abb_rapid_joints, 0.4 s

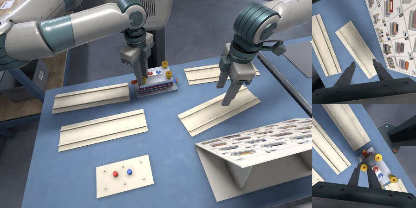R joints 91 13 -87 127 -88 92 55, 394 16 118, 0 0 -100, -85 53 0, 25. L joints 92 60 -86 123 -87 94 -26, 497 312 129, 0 0 -100, 100 2 0, 68. Torso joints 661. Base. Camera 861 98 603, -57 -4 -82, 0 100 -5
T_ROB_R: MoveAbsJ [90.7,13.3,-86.8,126.8,-87.8,92.4,55.5], vmax, fine, tool0;
T_ROB_R: g_MoveTo 25.3;
T_ROB_L: MoveAbsJ [91.6,60.0,-86.1,122.9,-86.7,94.0,-26.1], vmax, fine, tool0;
T_ROB_L: g_MoveTo 67.9;
Set_torso [660.7];
Set_base [0.0,0.0,0.0];

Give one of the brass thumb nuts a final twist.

T_ROB_R: MoveAbsJ [91.9,13.5,-88.0,126.7,-87.2,90.8,109.8], vmax, fine, tool0;
T_ROB_R: g_MoveTo 0.0;
T_ROB_L: MoveAbsJ [91.9,60.0,-86.0,122.9,-86.3,94.3,-26.0], vmax, fine, tool0;
Set_torso [657.9];
Set_base [0.1,0.0,0.0];
